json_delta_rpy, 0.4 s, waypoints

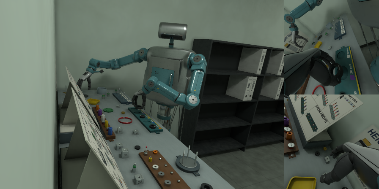R 493 -448 126, 0 1 -100, 100 -1 0, 72, tips 15 3 125, 24 90 126, 6 90 125. L 324 -41 73, 0 1 -100, -1 100 1, 45, tips 15 -14 125, 24 -74 126, 7 -74 125. Base. Camera 1376 740 514, -78 -57 -26, -61 79 10

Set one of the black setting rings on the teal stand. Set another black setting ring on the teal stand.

{"right": {"position": {"x": 7.1, "y": -107.9, "z": -10.0}, "rotation": {"roll": -0.5, "pitch": -0.1, "yaw": -17.0}, "thumb": {"thumb_x": 0.1, "thumb_y": 0.1, "thumb_z": 0.0}, "index": {"index_x": 0.0, "index_y": 0.2, "index_z": 0.0}, "middle": {"middle_x": 0.0, "middle_y": 0.2, "middle_z": 0.0}}, "left": {"position": {"x": -2.0, "y": -4.0, "z": -16.0}, "rotation": {"roll": -0.2, "pitch": -0.1, "yaw": -0.1}, "grip": 0.31, "thumb": {"thumb_x": 1.1, "thumb_y": -18.1, "thumb_z": -2.5}, "index": {"index_x": -1.2, "index_y": 9.3, "index_z": -1.6}, "middle": {"middle_x": -0.9, "middle_y": 8.5, "middle_z": -2.2}}, "base": {"forward": -0.1, "left": 0.1, "turn_left": 0.0}}
